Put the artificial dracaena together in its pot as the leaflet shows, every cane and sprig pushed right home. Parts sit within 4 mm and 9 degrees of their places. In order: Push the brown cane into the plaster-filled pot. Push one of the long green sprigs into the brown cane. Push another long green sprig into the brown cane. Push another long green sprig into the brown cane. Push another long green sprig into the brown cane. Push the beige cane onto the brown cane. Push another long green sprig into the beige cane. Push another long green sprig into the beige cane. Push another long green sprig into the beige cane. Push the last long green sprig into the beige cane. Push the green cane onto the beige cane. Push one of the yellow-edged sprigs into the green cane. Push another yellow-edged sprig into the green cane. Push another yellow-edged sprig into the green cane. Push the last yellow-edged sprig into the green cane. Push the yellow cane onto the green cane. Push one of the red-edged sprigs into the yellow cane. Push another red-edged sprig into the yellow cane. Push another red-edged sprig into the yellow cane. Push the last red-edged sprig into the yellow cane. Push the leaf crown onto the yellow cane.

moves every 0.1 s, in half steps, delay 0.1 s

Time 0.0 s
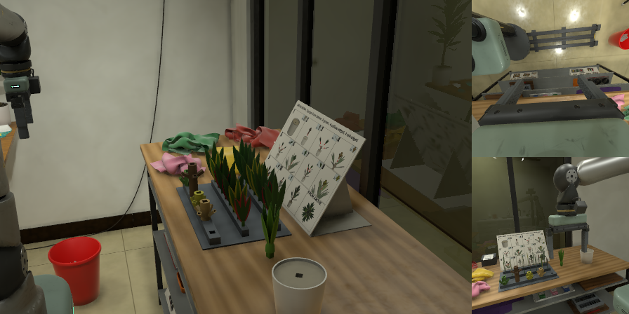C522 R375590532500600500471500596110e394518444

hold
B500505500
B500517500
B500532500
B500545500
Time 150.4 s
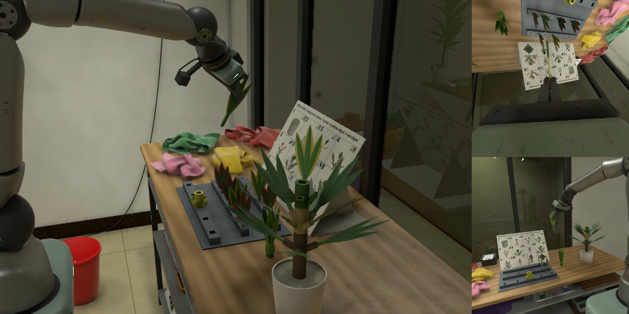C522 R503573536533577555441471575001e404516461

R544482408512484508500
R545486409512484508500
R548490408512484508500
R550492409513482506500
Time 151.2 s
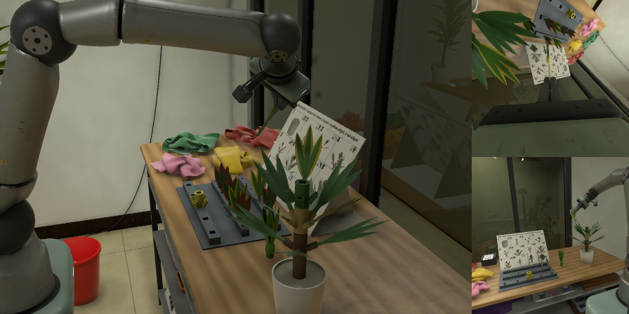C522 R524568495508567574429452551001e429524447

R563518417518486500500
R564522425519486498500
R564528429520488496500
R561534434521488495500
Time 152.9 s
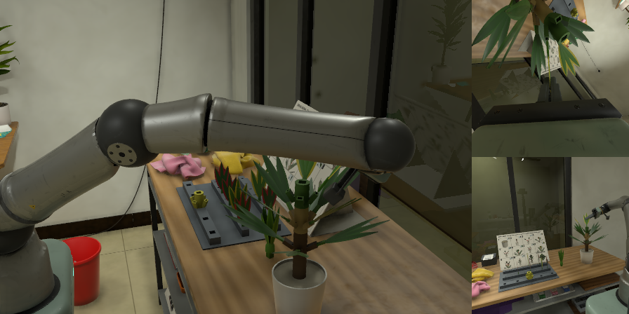C522 R548584465497542590418447522001e461557425

R495508502
R495508502
R495508502
R495508502
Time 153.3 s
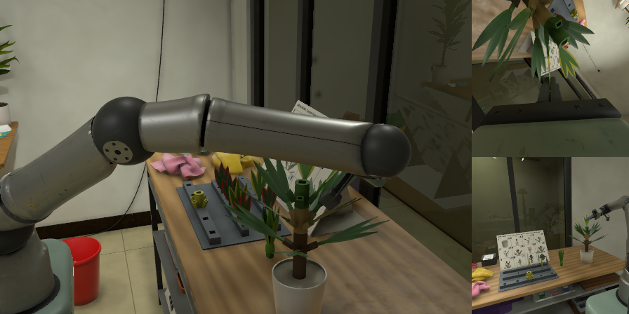C522 R547586465497542591418447522001e460556424

R495508502
R495508502
R496510500
R496510500
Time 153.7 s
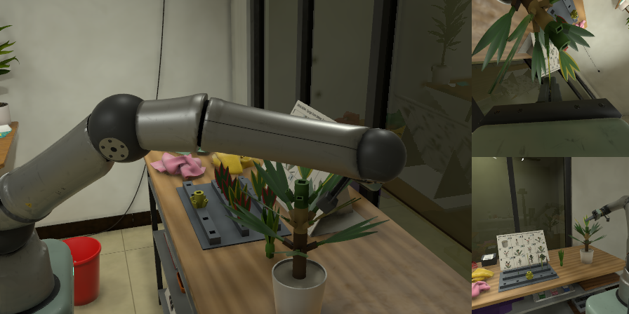C522 R546587465497542591418447522001e459555424

R496506500
hold
hold
hold
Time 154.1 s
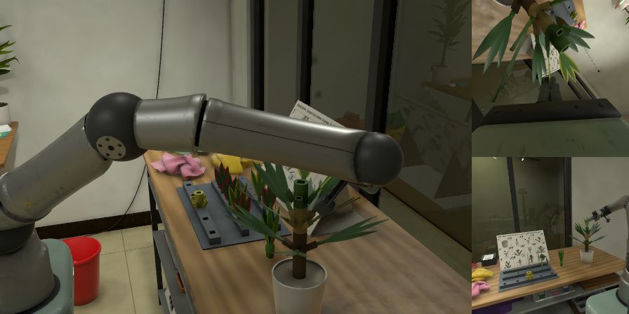C522 R545588465497542591418447522001e458554423

R500502500499500497524
R502500501
hold
hold
hold
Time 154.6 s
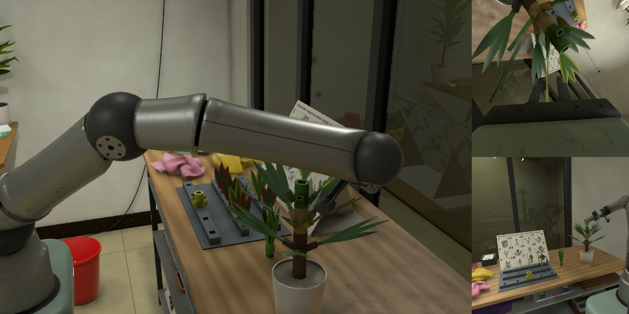C522 R546588465497542591418447522025e458554423

hold
hold
R501496489
R500490478
R500482460
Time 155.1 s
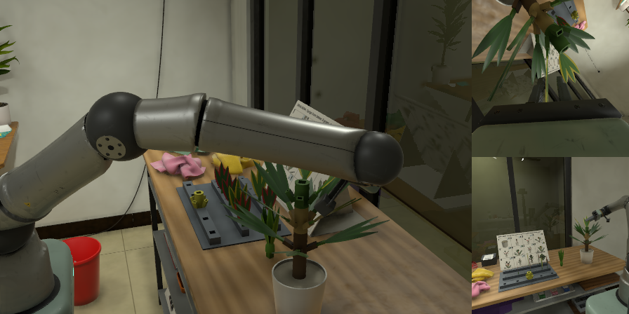C522 R546588465497542591418448522025e458554423

R502476447
R501476449499500502500
R496478462496502503500
R482478487492506503500
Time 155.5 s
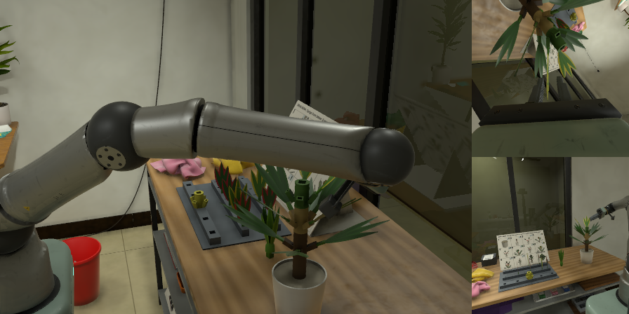C522 R546583454497543590418447522025e459557420

R466478510487508503500
R450478538483510503500
R442482558480512504494
R439488574480512504500
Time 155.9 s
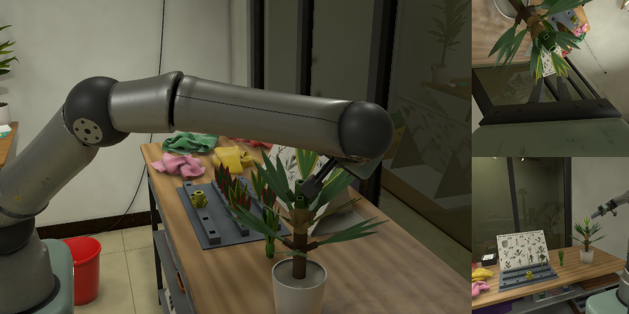C522 R539579456501550586421448532025e450545423

R441498582480512504500
R445504589480512504500
R448508592482512505500
R456514594482512505500
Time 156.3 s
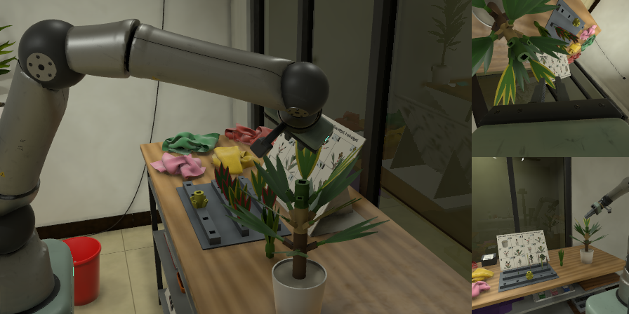C522 R526578474508563578426452546019e432528436

R460520594482512505500
R464524596482512505500
R468526596483512503500
R473530596483512503500
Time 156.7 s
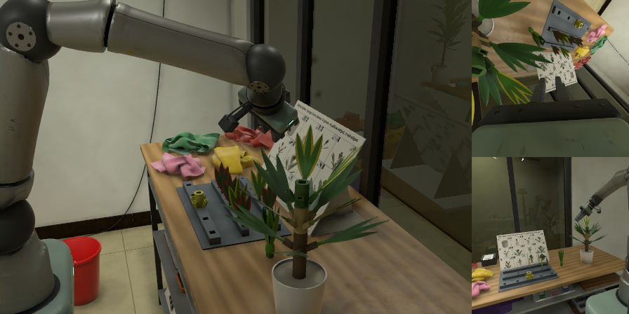C522 R516582495512573567432456559019e421521448

R474534597483512503500
R479538597484512501500
R482538596486512502500
R484542595485512504500
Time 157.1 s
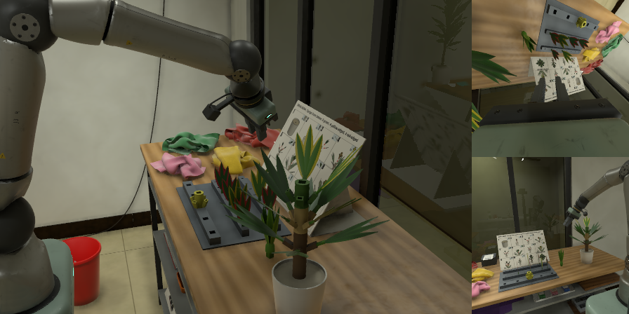C522 R511590517517581556439464571019e418520456

R489544595483512503500
R491548594484512501500
R492548592486512502500
R495550591486512502500
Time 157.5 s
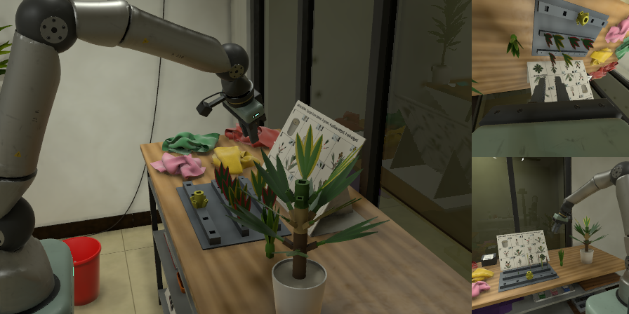C522 R508600538520587544447472580019e424522464

R497554592486512502500
R499556591486512502500
R503558589485512499500
R507560586485512499500
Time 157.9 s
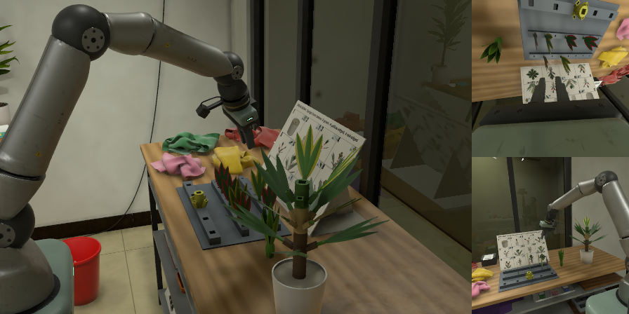C522 R507611558521592532455480587019e433529480

R507562584486512502500
R512564580486514502500
R512564575485514499500
R509556563487512498500
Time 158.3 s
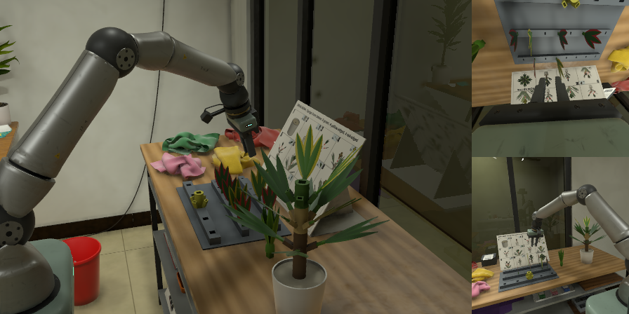C522 R509625577523595519463490593019e440542500

R509548545489510499500
R507534526492508498500
R504522515494504499500
R501508507498502499500
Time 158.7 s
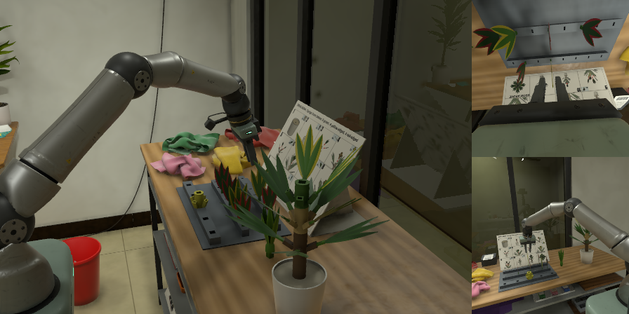C522 R511636587525597508471499596019e442555514

hold
hold
hold
R502510501
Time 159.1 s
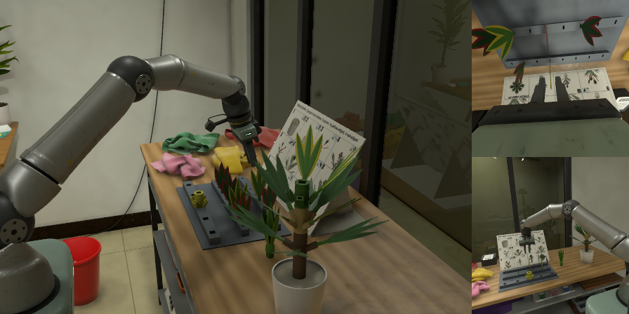C522 R511637588525597507472500596019e443557515

R506522501
R512542504
R515558505
R518568504
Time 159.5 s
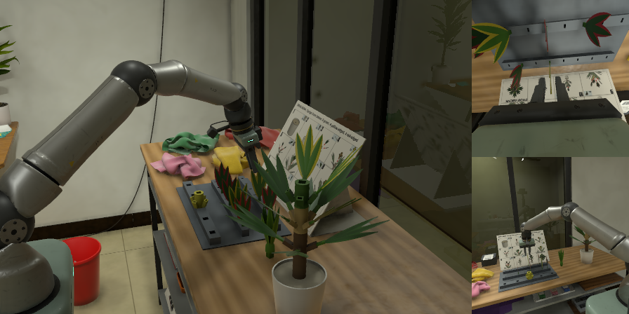C522 R513644589525597507472500596019e444560516

R518564504
R512546504
R507528504
R504512502
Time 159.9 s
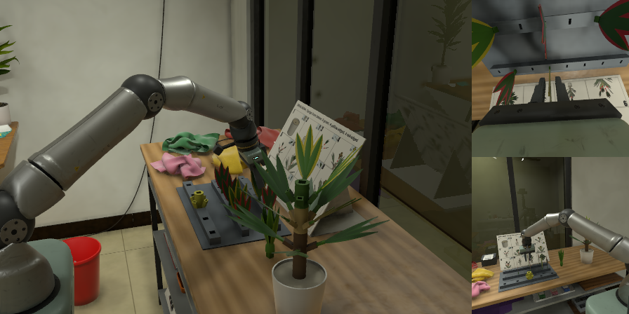C522 R516656590525597507472500596019e447568519

hold
hold
R499500497500500500480
hold
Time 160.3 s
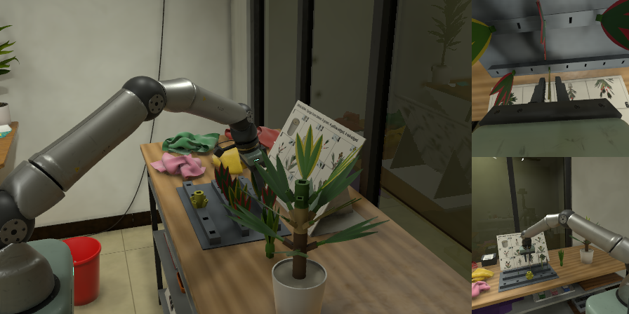C522 R516657590525597507472500596014e448569520

R500500500
hold
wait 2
R500490500
R500478500
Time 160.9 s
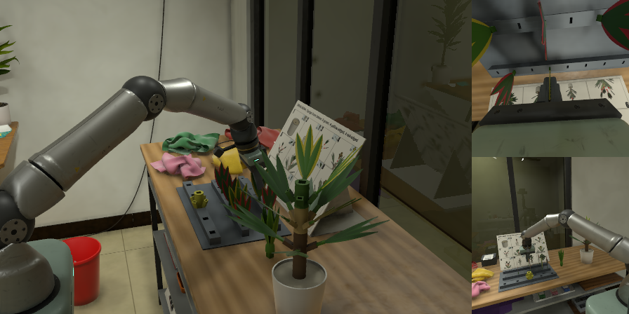C522 R516657590525597507472500596002e448569520

R500460500
R500446496
R500430482502502501500
R499422466504504500500
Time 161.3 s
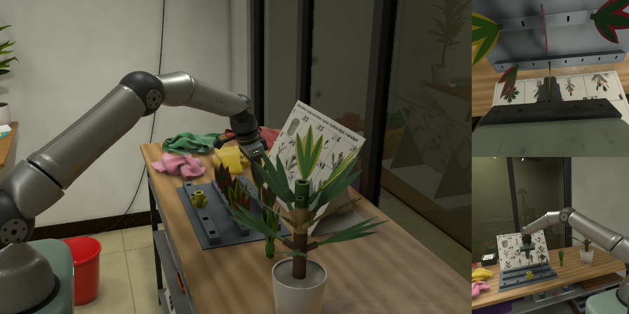C522 R516649589525596507472500596002e447565518

R500416451506506501500
R499414439506506501500
R500418433507506499500
R499420430507508499500
